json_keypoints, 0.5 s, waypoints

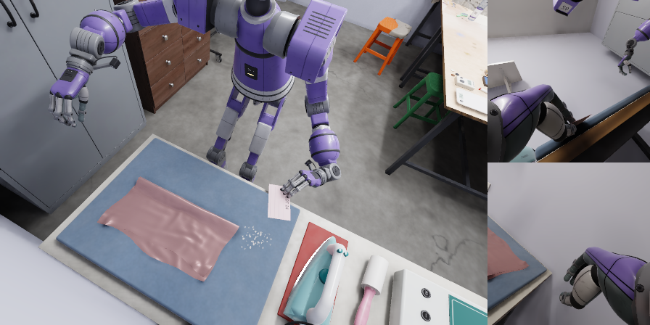R 539 -330 993, 41 11 -91, 88 23 42, 22, tips 15 28 124, 21 65 125, 4 66 125, -12 66 122. L 332 302 825, 79 -49 -37, -31 20 -93, 0, tips 16 -38 123, 21 -51 126, 4 -52 125, -13 -51 122. Camera 809 266 1563, -56 -16 -81, -44 89 13
{"right": {"points": [490.0, -343.1, 1101.7, 520.4, -334.8, 984.0, 557.2, -324.9, 1001.7], "thumb": [14.8, 28.4, 124.2], "index": [20.9, 65.2, 125.4], "middle": [4.1, 65.5, 125.2], "ring": [-12.1, 66.1, 122.0]}, "left": {"points": [237.5, 361.7, 869.9, 328.8, 304.3, 816.2, 335.0, 300.4, 834.7], "thumb": [15.5, -38.4, 123.3], "index": [20.8, -51.4, 125.9], "middle": [3.8, -52.4, 124.6], "ring": [-12.6, -50.7, 122.1]}}

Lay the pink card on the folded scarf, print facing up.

{"right": {"points": [490.2, -343.1, 1101.7, 520.5, -334.8, 984.0, 557.6, -324.9, 1001.8], "thumb": [14.9, 27.8, 124.3], "middle": [4.1, 64.9, 125.2], "ring": [-12.1, 65.5, 122.0]}, "left": {"points": [241.8, 359.0, 887.7, 332.8, 301.8, 833.3, 339.2, 297.8, 852.0], "thumb": [16.4, -46.6, 120.6], "index": [20.0, -42.7, 121.8], "middle": [4.0, -50.4, 123.7], "ring": [-12.5, -47.8, 121.2]}}
